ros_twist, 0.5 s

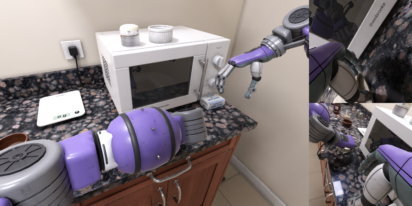R 446 -430 172, -15 23 -96, 64 77 9, 59, tips 15 9 124, 21 84 125, 4 84 126, -13 84 122. L 533 -163 23, 27 40 -87, -96 8 -26, 43, tips 14 -18 125, 21 -77 125, 4 -76 126, -13 -77 122. Camera 169 -37 413, 75 -35 -56, -42 -91 0

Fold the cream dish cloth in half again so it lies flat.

right_twist: {linear: {x: 0.000, y: 0.000, z: 0.000}, angular: {x: 0.00, y: 0.00, z: 0.00}}
right_gripper: {position: 0.059}
right_thumb: {thumb_x: 0.000, thumb_y: 0.000, thumb_z: 0.000}
right_index: {index_x: 0.000, index_y: 0.000, index_z: 0.000}
right_middle: {middle_x: 0.000, middle_y: 0.000, middle_z: 0.000}
right_ring: {ring_x: 0.000, ring_y: 0.000, ring_z: 0.000}
left_twist: {linear: {x: -0.001, y: -0.017, z: 0.000}, angular: {x: 0.00, y: 0.00, z: 0.00}}
left_gripper: {position: 0.045}
left_thumb: {thumb_x: 0.002, thumb_y: 0.002, thumb_z: -0.001}
left_index: {index_x: 0.000, index_y: 0.000, index_z: 0.000}
left_middle: {middle_x: 0.000, middle_y: 0.000, middle_z: 0.000}
left_ring: {ring_x: 0.000, ring_y: 0.000, ring_z: 0.000}
